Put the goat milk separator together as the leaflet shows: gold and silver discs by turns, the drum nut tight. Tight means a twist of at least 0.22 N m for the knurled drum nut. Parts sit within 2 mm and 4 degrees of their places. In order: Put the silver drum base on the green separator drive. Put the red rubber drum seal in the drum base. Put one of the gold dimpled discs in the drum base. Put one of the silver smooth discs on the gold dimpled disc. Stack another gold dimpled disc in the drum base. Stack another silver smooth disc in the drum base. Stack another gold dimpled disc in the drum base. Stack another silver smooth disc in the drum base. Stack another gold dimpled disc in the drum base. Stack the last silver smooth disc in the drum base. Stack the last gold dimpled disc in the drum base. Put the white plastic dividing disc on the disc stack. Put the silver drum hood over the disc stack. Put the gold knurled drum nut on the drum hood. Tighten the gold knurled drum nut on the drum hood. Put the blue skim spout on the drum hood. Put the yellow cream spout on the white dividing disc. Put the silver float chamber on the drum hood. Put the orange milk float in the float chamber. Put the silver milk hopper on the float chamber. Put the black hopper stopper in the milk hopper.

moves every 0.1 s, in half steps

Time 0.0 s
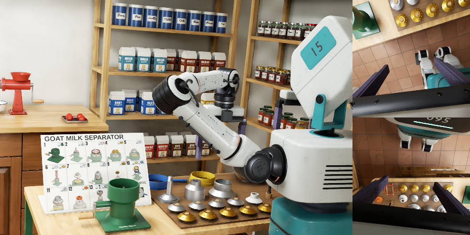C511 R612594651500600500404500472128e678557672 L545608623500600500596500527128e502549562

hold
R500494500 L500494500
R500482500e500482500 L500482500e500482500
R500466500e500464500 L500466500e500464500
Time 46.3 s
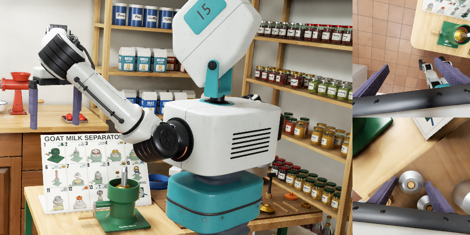C511 R517679684500600500535500594082e581575698 L417585594500600500573500569128e437526522

hold
hold
hold
hold
R500498500500500500494
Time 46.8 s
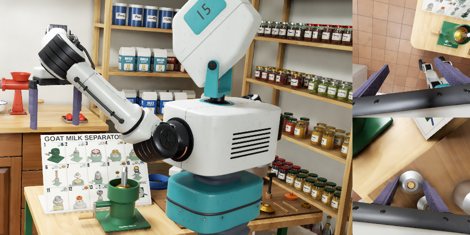C511 R517679684500600500535500594067e581575698 L417585594500600500573500569128e437526522

hold
hold
hold
R500488500
R499474498
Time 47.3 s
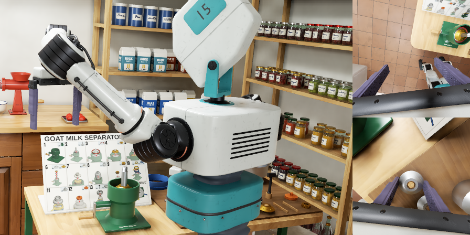C511 R517678684500600500535500594067e582575698 L417585594500600500573500569128e437526522

R493452495
R484434492
R464430480
R444434471
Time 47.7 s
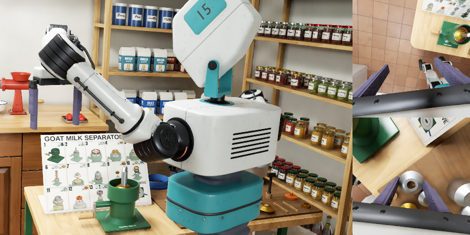C511 R513665681499600500535500594067e581569698 L418585594500600500573500569128e437526522

R436436467
R435434462e437464488
R435432460
R435430460
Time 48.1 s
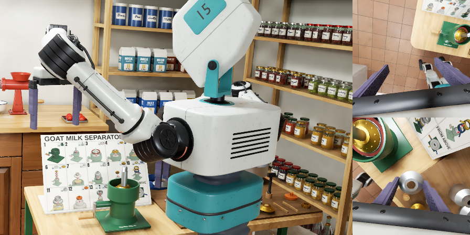C511 R499650673500600500535500594067e567562695 L417585594500600500573500569128e437526522

R432432459
R432434459
R431434461
R431436461
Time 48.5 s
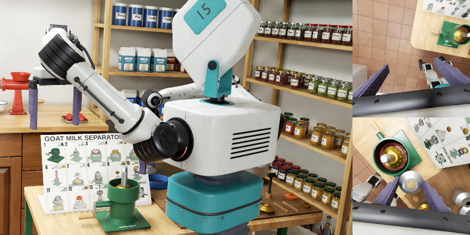C511 R484635664500600500535500594067e553556689 L417585594500600500573500569128e437526522

R433452461
R437470463
R444488468
R455502475
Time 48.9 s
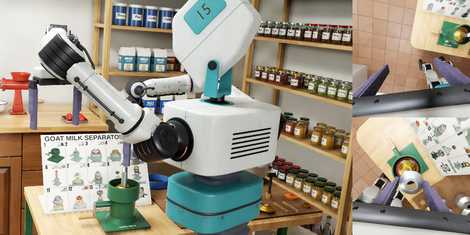C511 R470628656501600500535500594067e540554681 L417585594500600500573500569128e437526522

R470514485
R487518493
R496514498
hold
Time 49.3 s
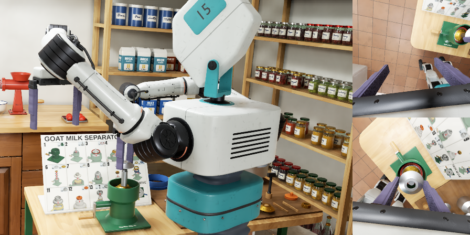C511 R466631654500600500535500594067e536555679 L417585594500600500573500569128e437526522

hold
hold
R501510502e500500500
R501520502e500502500
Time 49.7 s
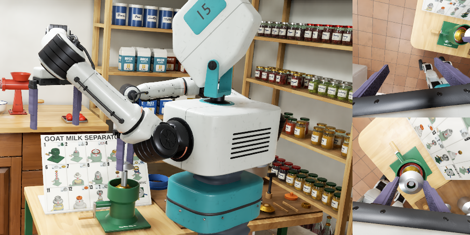C511 R466633654500600500535500594067e536555679 L417585594500600500573500569128e437526522

R500536500
R500548500
R501554502
R500554500
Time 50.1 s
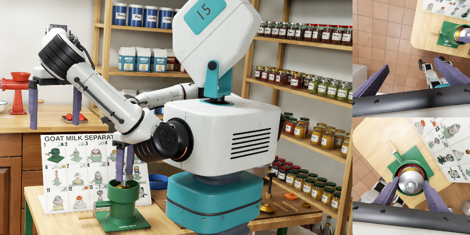C511 R466643654500600500535500594067e535560680 L417585594500600500573500569128e437526522

R498550501
R500544503
R498530501
R500520500
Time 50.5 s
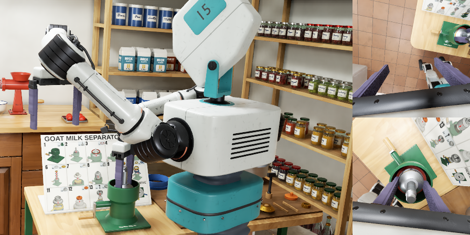C511 R466651654500600500535500594067e534565680 L417585594500600500573500569128e437526522

hold
hold
R500504500500500500514
R500504500500500500506
hold
